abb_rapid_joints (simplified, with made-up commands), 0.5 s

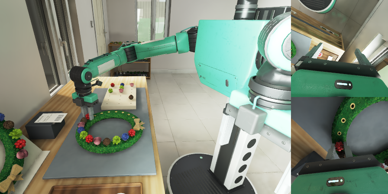R joints 75 30 -83 75 78 -87 -2, 694 -185 58, 0 0 -100, -73 69 0, 28. L joints 85 82 -71 127 -82 102 -135, 417 402 252, 0 0 -100, 0 100 0, 110. Torso joints 604. Base. Camera 677 544 485, -32 -84 -43, -94 35 1
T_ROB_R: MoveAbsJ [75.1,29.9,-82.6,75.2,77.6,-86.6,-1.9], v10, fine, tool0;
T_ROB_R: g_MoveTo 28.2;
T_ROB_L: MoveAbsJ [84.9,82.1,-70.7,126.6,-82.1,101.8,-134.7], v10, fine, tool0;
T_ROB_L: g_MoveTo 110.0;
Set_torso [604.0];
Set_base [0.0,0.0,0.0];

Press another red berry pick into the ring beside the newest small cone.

T_ROB_R: MoveAbsJ [75.2,29.8,-82.6,75.1,77.6,-86.6,-1.9], v10, fine, tool0;
T_ROB_R: g_MoveTo 39.3;
Set_base [0.2,0.0,0.0];
